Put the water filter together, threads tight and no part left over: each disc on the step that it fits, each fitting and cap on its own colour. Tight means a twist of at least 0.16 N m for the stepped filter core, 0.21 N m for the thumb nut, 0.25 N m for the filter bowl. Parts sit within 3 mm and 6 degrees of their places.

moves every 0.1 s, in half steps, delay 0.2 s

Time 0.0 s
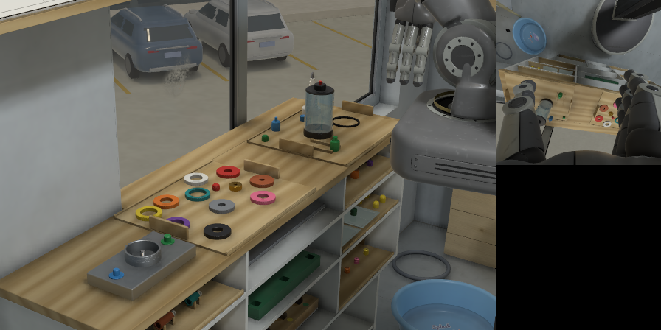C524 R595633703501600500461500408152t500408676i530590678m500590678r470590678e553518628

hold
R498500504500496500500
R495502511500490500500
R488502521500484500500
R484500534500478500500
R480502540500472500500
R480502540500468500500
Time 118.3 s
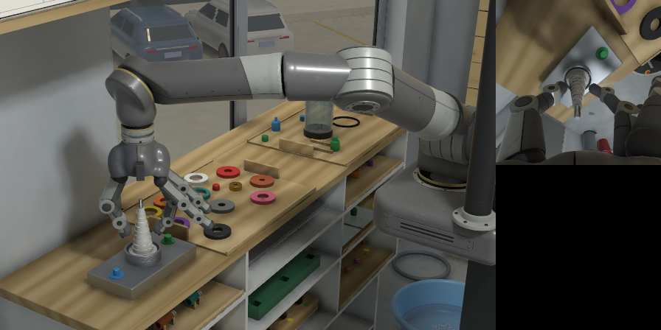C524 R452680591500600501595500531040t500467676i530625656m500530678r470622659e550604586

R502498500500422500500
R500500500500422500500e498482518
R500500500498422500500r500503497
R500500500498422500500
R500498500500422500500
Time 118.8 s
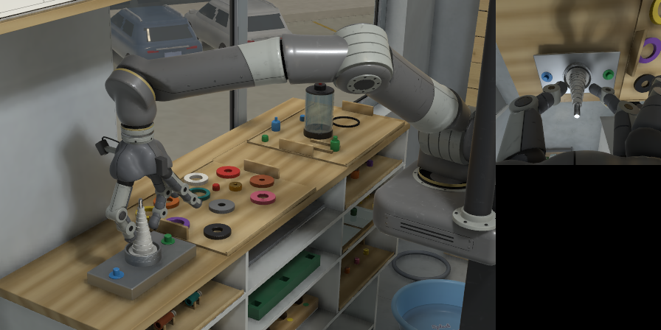C524 R452680591500600501554500584040t500467676i530625657m500530678r470621660e549599591

R500498500500422500500
R500498500500424500500r500503497
R500500502500424500500
R500500502500422500500e496490519
R500500502500422500500r500503497
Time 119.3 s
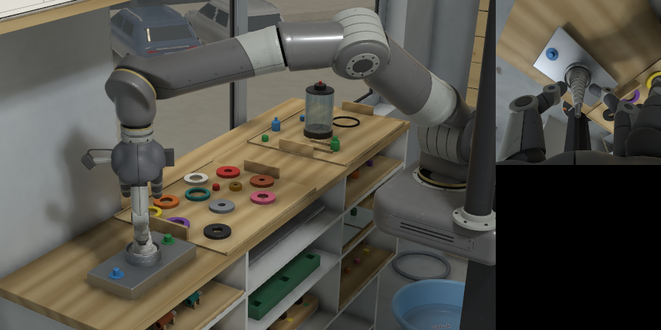C524 R451680591500600500481500598040t500467676i530625657m500530678r470620661e548594598

R502498500500424500500
R500498500500424500500r500503497
R500500500500422500500r500503497
R500500500500422500500r500506494
R500498500500422500500
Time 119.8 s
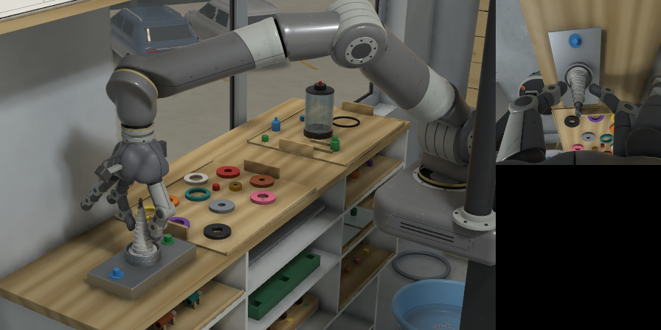C524 R451680591500600500418500558040t500467676i530625657m500530678r470618663e547591604

R500498500500424498500e496496517
R502498500500424498500
R502500500500424500500
R500500500498430500500
R500500502500440500500
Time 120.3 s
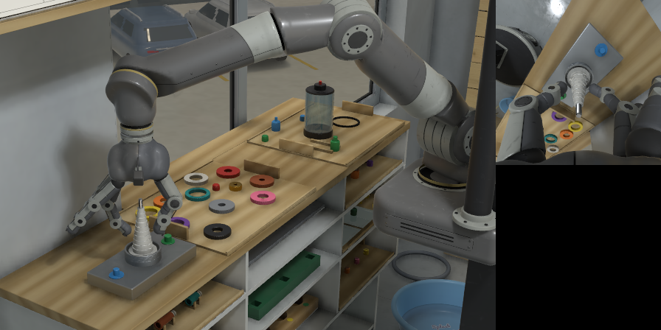C524 R451680590500600500402500478040t500467676i530625657m500530678r470619662e545588611

R500500502500454500500
R502500500500470500500
R500500502500486500500
hold
hold
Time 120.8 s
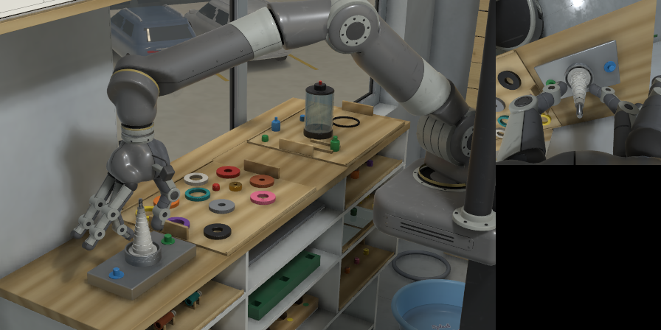C524 R451680590500600500422500438040t500467676i530625657m500530678r470619662e544587614

hold
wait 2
R502498498
hold
R500500500
hold
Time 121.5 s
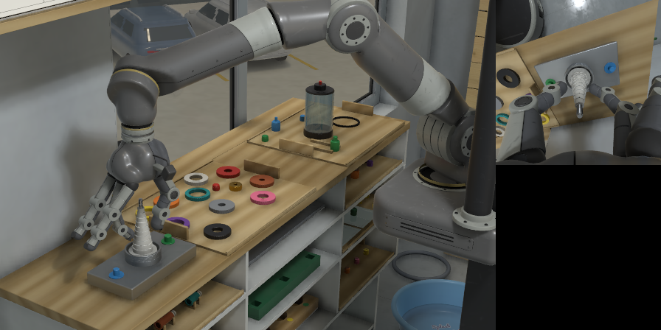C524 R451680590500600500422500437040t500467676i530625657m500530678r470619662e544587614

hold
Rt500504500m500496500
R498500500
R496500500t500504500
Rt500504500m500496500
Rt500504500m500496500
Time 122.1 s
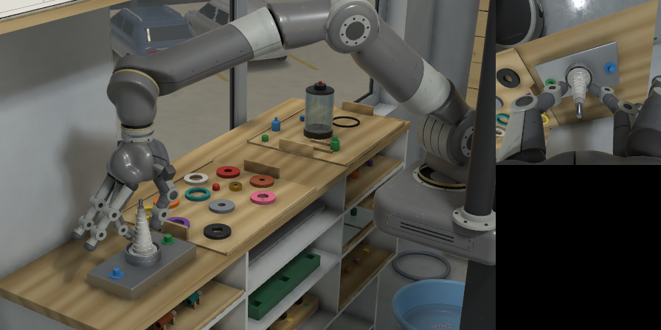C524 R451680590500600500422500437034t500470676i530625657m500527678r470619662e544588614

R500500498t500504500
Rt500504500m500496500
R500500500500502500500t500499500m500496500
R500498500500512500500
R500500498500526500500t500504499i500498502m500494498r500505496
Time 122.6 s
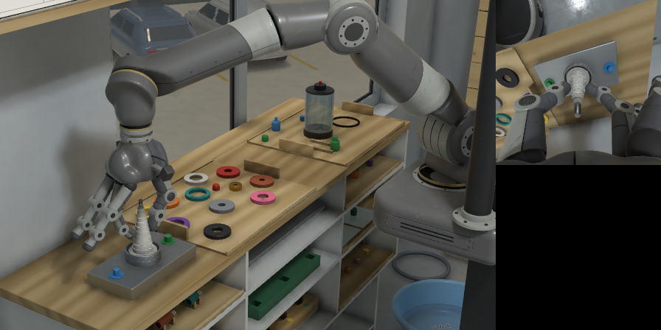C524 R450680590500600500422500437025t500474676i530625657m500523678r470619662e544588614

R500500498500542500500t500511497i500493506m500487495r500501499
R500500500500554500500t500516495m500482493r500497503e506506479
R502500500500564500500i500492506r500493506
R502500498500572500500i500492506m500483493r500493505
R502500498500574500500i500492506m500482493r500493505
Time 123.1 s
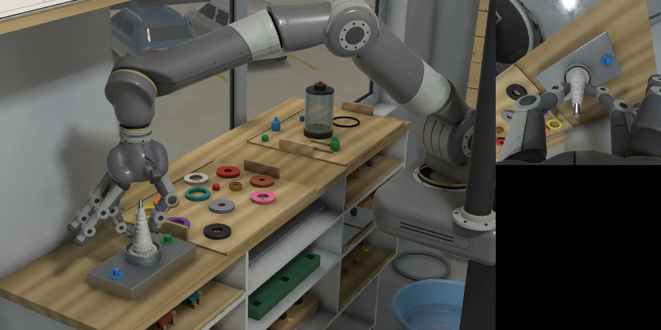C524 R450680590500600500407500464022t500474676i530620661m500520677r470618663e544589611

R502500496500570500500i500492505
R502500496500554500500i500492505r500499500
R500500498500536500500i500492505
R500500498500526500500i500492505
R500500502500488500500i500492505
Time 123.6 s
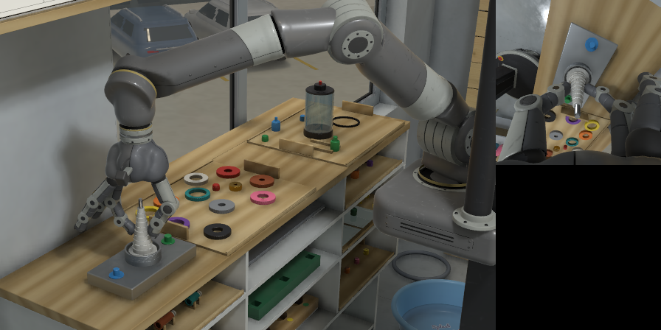C524 R450680590500600500403500526022t500475676i530608669m500520677r470606672e546590607

hold
hold
hold
hold
Rt500520492i500501499m500472488
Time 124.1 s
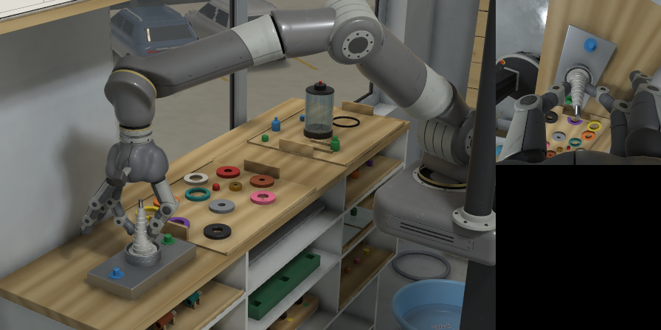C524 R450680590500600500404500526022t500475675i530598675m500520677r470602674e546590607

Rt500524490i500500499m500467484
Rm500466484
R500498504500500500500t500524490i500497501
R500498504500504500500
R500500504500508500500
R500500504500510500500
R500500504500510500500
R500500504500512500500
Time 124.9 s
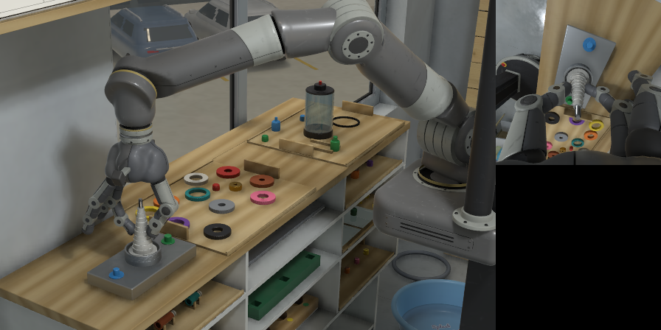C524 R450680590500600499405500531021t500476675i530596676m500520677r470602674e546590607

R500498504500512500500
R500500504500510500500
R500500504500510500500
R500500500500500500500
hold
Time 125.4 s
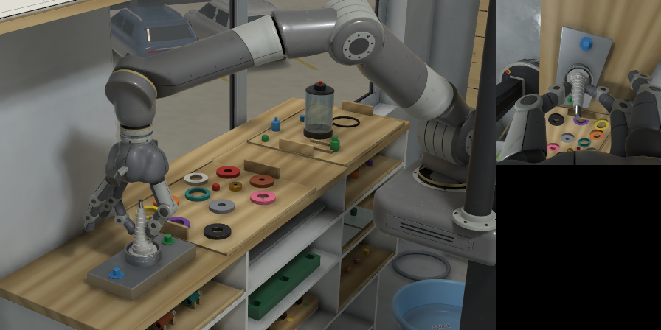C524 R450680590500600499408500539021t500476675i530596676m500520677r470602674e546590606

hold
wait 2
Rt500521491i500499500m500469485r500506497
Rt500510497m500485495r500503499
Rt500499500i500501500m500500501r500499500
Rt500498500i500501500m500502500r500497502
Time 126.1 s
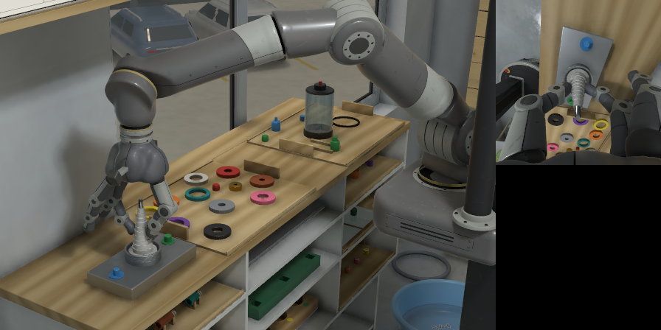C524 R450680590500600499407500537021t500476675i530595676m500520677r470603674e546590606

R500500502t500497500m500503500
Rt500497499m500503499
Rt500490500i500511494m500510500r500510493
Rt500482500i500517490m500518500r500513491
Rt500482501i500519488m500519501r500518487
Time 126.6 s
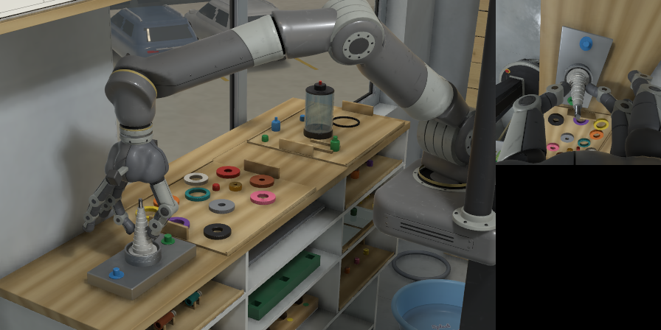C524 R450680590500600499407500538027t500473675i530596676m500524677r470601674e546590606

Ri500518488r500515489
Rr500509493
Ri500508494r500505496
Ri500503497r500505496
R507500511i500502498
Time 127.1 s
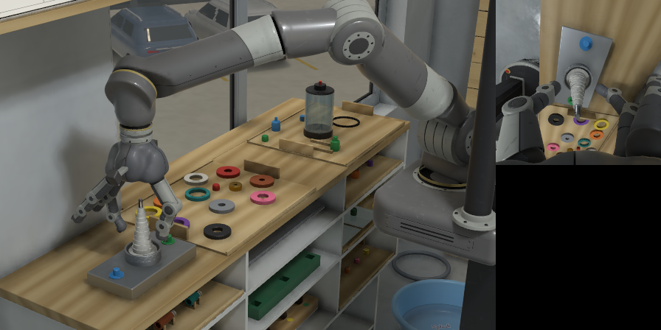C524 R450680590500600499408500538066t500454676i530622660m500544678r470616664e546590606

R515498525i500502498r500505495
R523494544i500504496r500504496
R529492561r500504496
R539492576
R546492583500498500500
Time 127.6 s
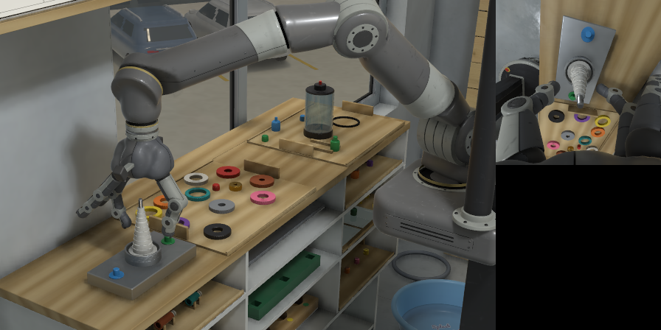C524 R453680595500600499408500538067t500454676i530622659m500544678r470620661e549586608

R546494587496494500500
R544496592492490501500
R541500594490488501500e528468549
R537502593490488501500
R535506595492488501500
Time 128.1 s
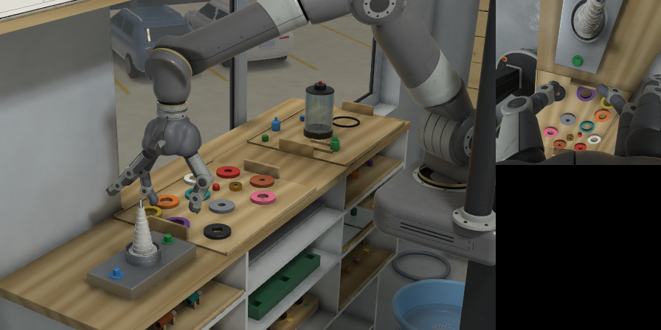C524 R465678621498600494405500533067t500453676i530622659m500544678r470621661e559572623

R535510599492486501500
R531512599490486503500
R527514600490488503500
R515520597490488501500
R500528591490488501500
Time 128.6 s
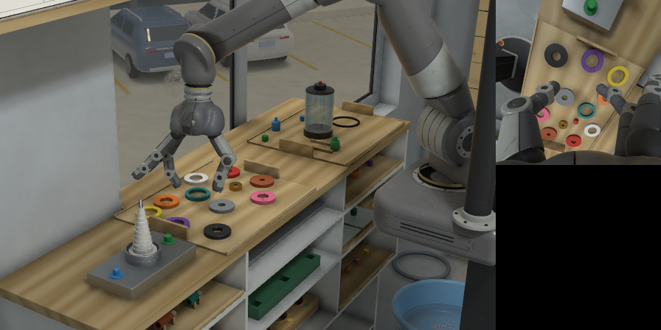C524 R474680646497599486402500521067t500453676i530622659m500544678r470621661e562568635

R489536580494492501500e455526529
R486538570r500505496
R489538547
R495536525
R499526508r500501499
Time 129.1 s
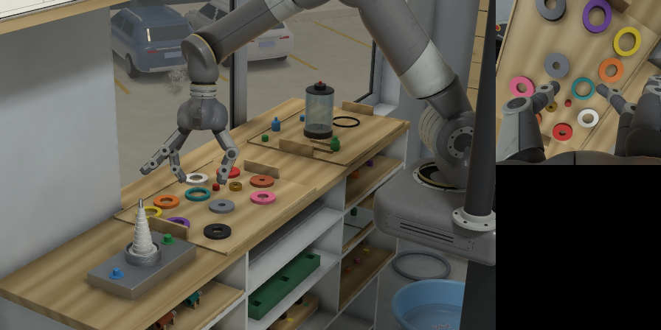C524 R474689669498598479401501512067t500453676i530622659m500544678r470621660e553574645

R500510502
hold
hold
hold
hold
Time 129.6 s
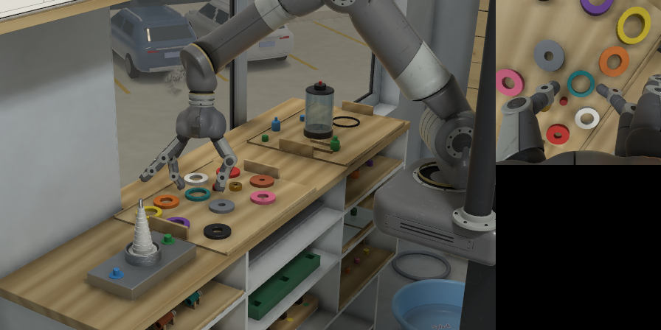C524 R473694673498598479401501513067t500453676i530622659m500544678r470625657e549576647

hold
hold
R500500502
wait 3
R498500500
R496500498
R496502498
R494504499
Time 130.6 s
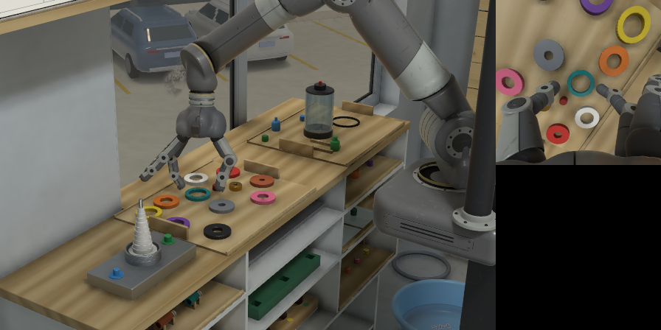C524 R472694673498598479401500513067t500453676i530622659m500544678r470625657e549576647

R492506499
R494506499
R496506498
R496508500500498502500
R498510500
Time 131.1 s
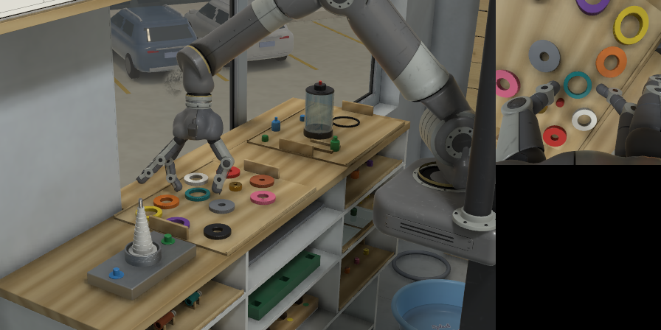C524 R471695672498598479401501513067t500453676i530622659m500544678r470625657e547577647

R500510498
R500508498498500500500
R500500500500500500500
hold
hold
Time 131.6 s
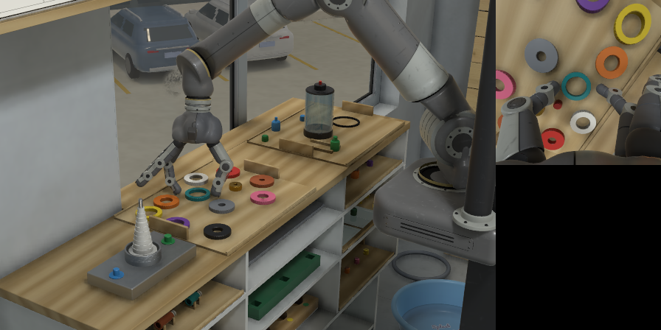C524 R470697672497598479401500512068t500453676i530622659m500544678r470625657e546578647

hold
hold
hold
R502500498498500500500
R506498499
Rt500500499
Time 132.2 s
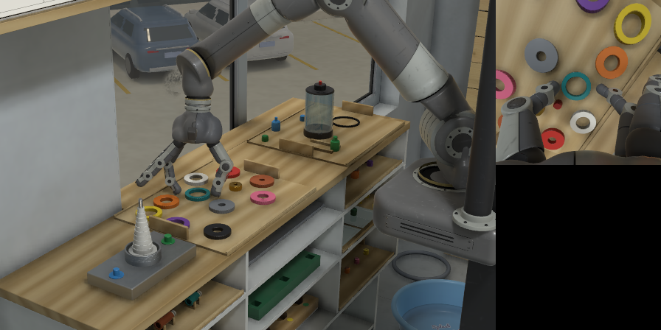C524 R470697672497598479401500512068t500453676i530622659m500544678r470625657e547578647

hold
hold
Rt500507500i500502498m500495500r500501499
Rt500503502m500497501
Rt500503502
Rt500504502i500502498m500497501r500501499
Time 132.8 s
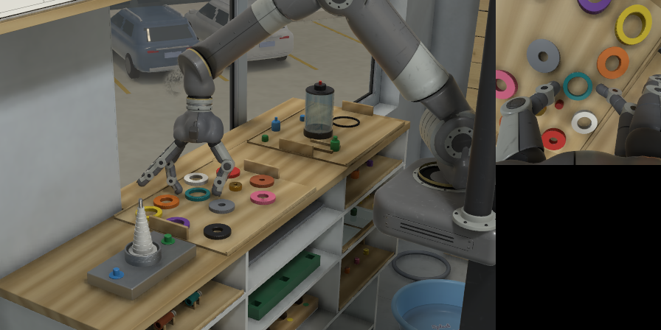C524 R471697672497598478401500512064t500456675i530621660m500543678r470625657e547578647

Rt500505501m500497501
Rt500506501
Rt500506501i500502498m500497501
Rt500507500m500497500
Rt500507500m500496501
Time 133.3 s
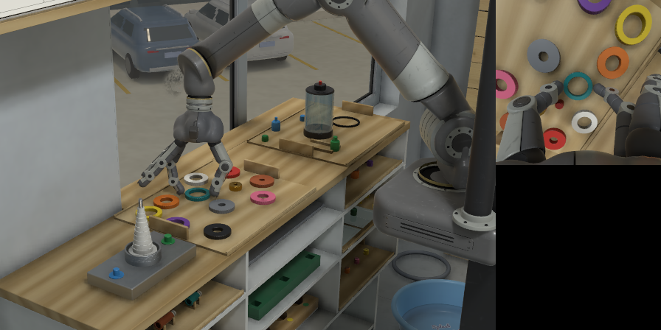C524 R471697672498598478401500512055t500460678i530620662m500539680r470626655e547578647

Ri500502498m500495500
hold
Rm500495500
Ri500503498
Ri500503498
hold
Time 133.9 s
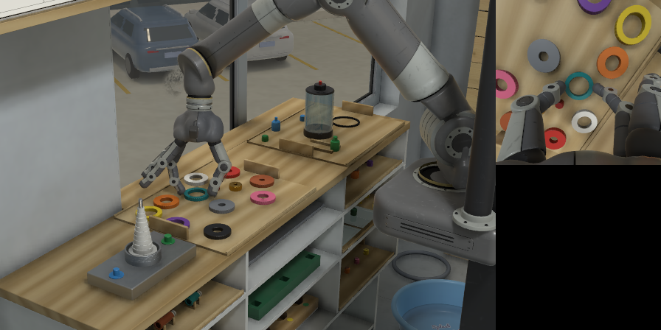C524 R471697672497598478401500512050t500464678i530616664m500537681r470626655e547578647

R500500500i500502498
R500498498
R500492498
R502488500i500502498
R500486500t500504500
R500484500i500503498
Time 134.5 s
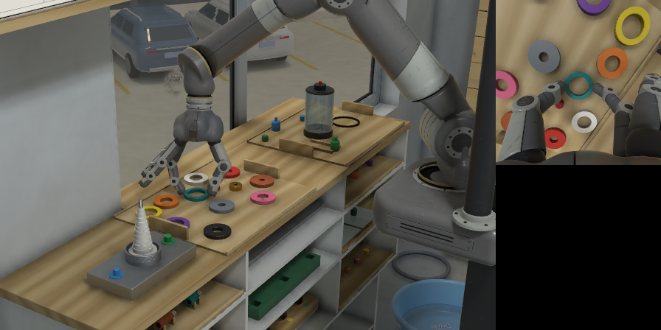C524 R471696672497598478401500512047t500466678i530617664m500536681r470626655e548577647

R500500500i500503498m500499500
hold
Ri500502498
Ri500502498
hold
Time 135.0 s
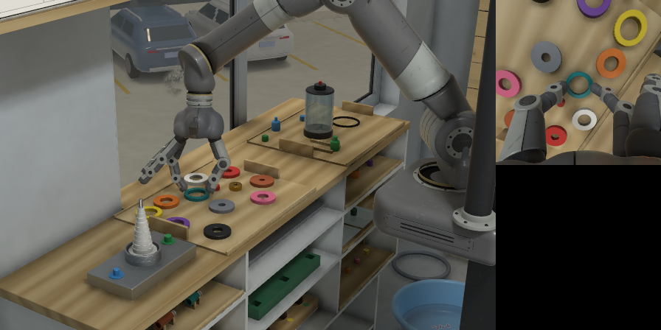C524 R471694672497598478401500512040t500469678i530617663m500533681r470626655e548577647

Ri500502498
R500500500502500500500
R500496500504500500500i500503498
R500494498508500499500i500503498
R498490498512500499500
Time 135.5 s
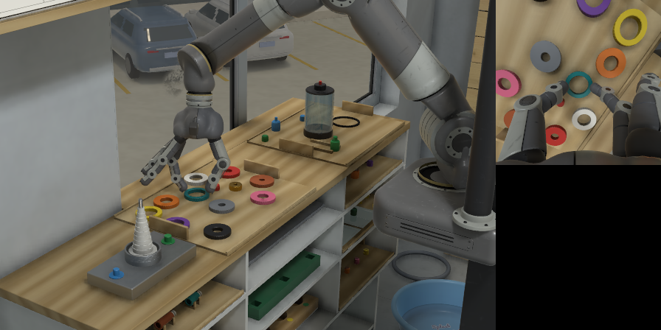C524 R471694672498598479401500512040t500469678i530614666m500532681r470626655e548577647

R498488498514500498500
R498488498516500498500i500502498
R500488498516500496500i500502498
R500488498514500496500
R498490500512500499500i500505496
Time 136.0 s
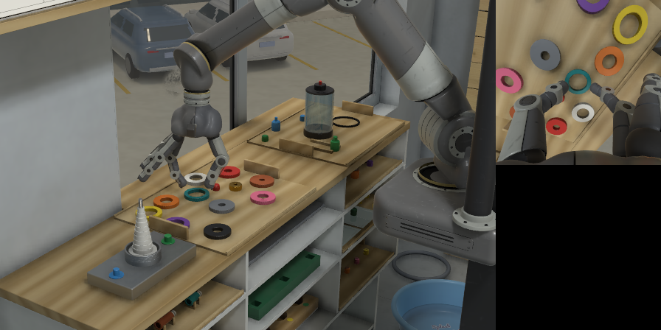C524 R471691672499600491401500512040t500470678i530617664m500532681r470626655e550575642

R498492500508500499500i500506495
R500494498504500500500
hold
Ri500503497
Ri500503497
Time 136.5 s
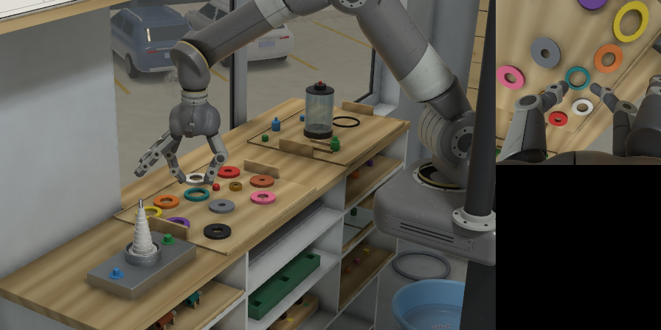C524 R470689672500600499401500512040t500470678i530623658m500532681r470626655e552575638

hold
Rt500495501m500505501
Rt500479504m500521503
Rt500460504i500499501m500541502r500499501
Rt500446498m500549497
Rt500457495m500539494
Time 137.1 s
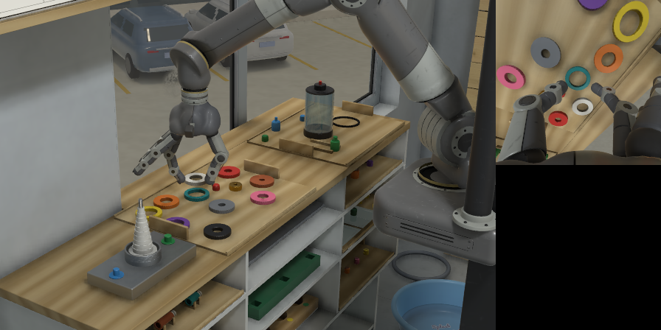C524 R470689671500600499401500512061t500460681i530626655m500544683r470626655e552575638

Ri500499501r500499501
Rt500485494
hold
Rt500497498m500499500
R500502500t500508499m500490500
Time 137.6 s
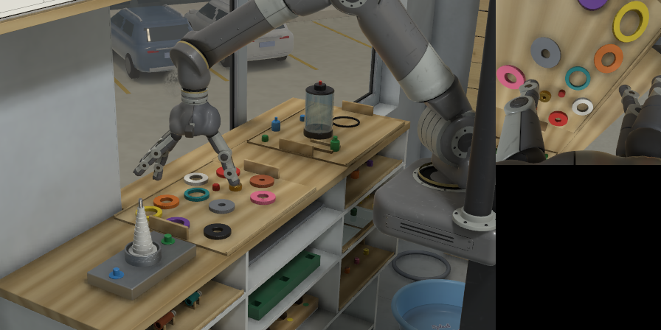C524 R470689671500600499401500512152t500412678i530625657m500590678r470625657e552575638

R500504500t500512500m500488500
R500506500t500511499m500490499
R500506502t500509499m500490499
R500508502t500508500m500489500
R500510500t500507500m500488500
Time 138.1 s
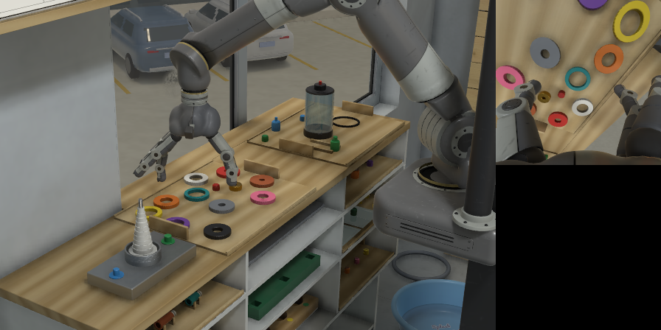C524 R470690671500600499401500512136t500419676i530625657m500578679r470625657e551575638

R500510498t500507500m500488500
R500508498t500507500m500489500
R500508500t500507500m500488500
R500508502t500508500m500488500
R500508502502498500500t500508500m500488500
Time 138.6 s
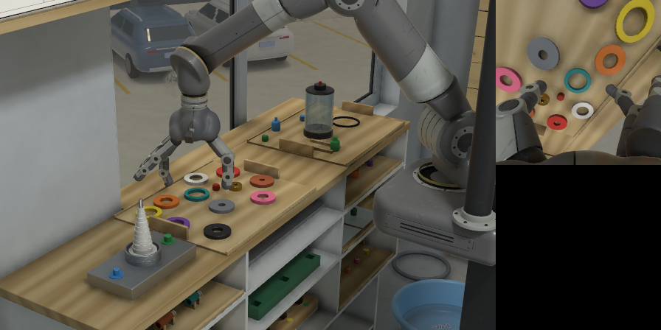C524 R470692671500600499401500512109t500429676i530625657m500561678r470625657e550576638

R500506500t500509500m500495500
R500502500500500500500t500509500m500495499
Rt500510500m500496498
Rt500510500
Rt500509499
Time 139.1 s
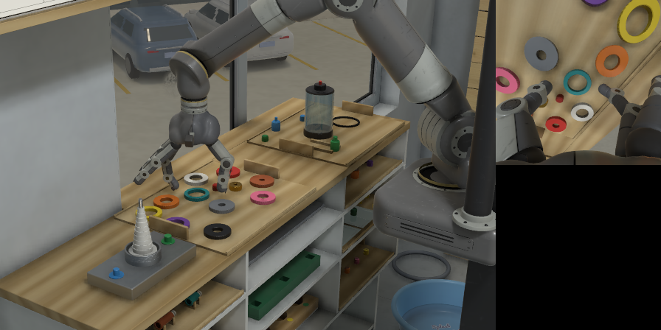C524 R470694671500600500401500511085t500440676i530625657m500548678r470625657e549576638

Rt500500499m500497499
Rt500501500m500500499
Rt500501500m500499500
Rt500507500i500497503m500494499r500497502
R502502500t500504498i500501500m500501500r500499500
R502504500t500503500i500499501m500497500r500499500
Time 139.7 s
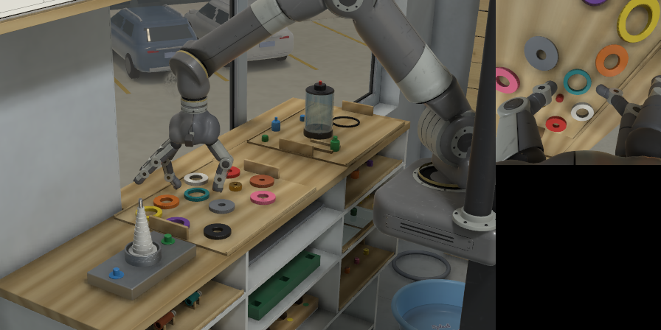C524 R470694672500600499401500511072t500449676i530625657m500544676r470625657e549576638

R502504500t500500498i500501499m500504500r500502498
R502506500t500500499r500502499
R502508498r500501500
R500510498r500501500
R500510498
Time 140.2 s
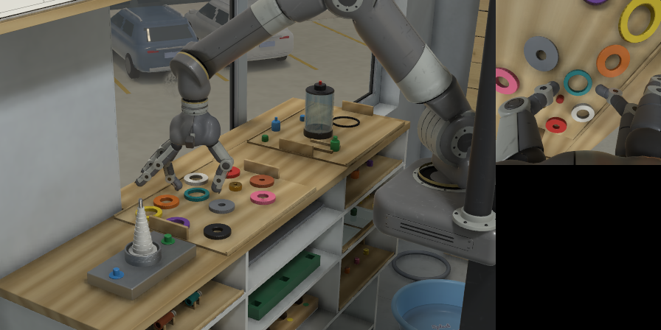C524 R470695671500600500401500511067t500453674i530623659m500543675r470624657e549577638

R500510500
R500508500
R500506500
R500506500
R500500500
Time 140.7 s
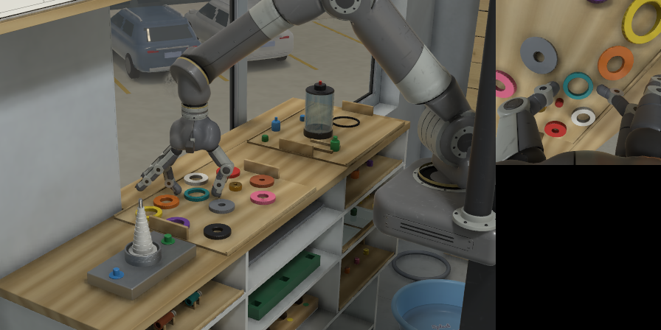C524 R470698671500600499401500511068t500453674i530623659m500544675r470624658e548578638

Rm500501501
hold
hold
hold
hold
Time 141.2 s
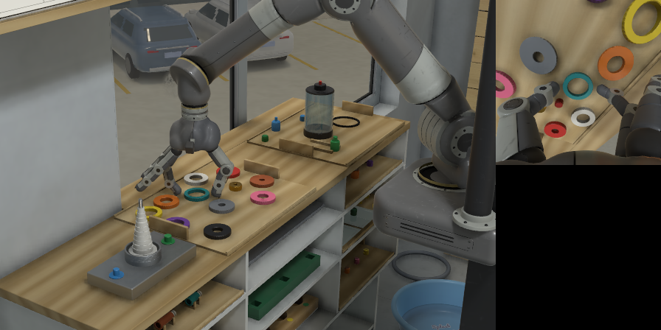C524 R470698671500600499401500511068t500453674i530623659m500545676r470624658e548577638

Rt500503495m500496494r500501499
Rt500505493m500495493
Rt500504493m500496493
Rt500504493m500496493
Rt500503494m500496492
Rm500496493
Rt500501496m500496495
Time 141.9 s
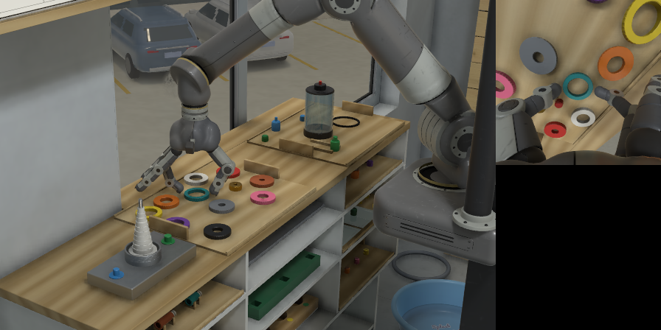C524 R470698671500600499401500511057t500458666i530623659m500539668r470623658e548577638

Rt500501497m500496498
Rt500502496m500496499
Rt500503498m500495500
Rt500504500m500495500
Rm500495500
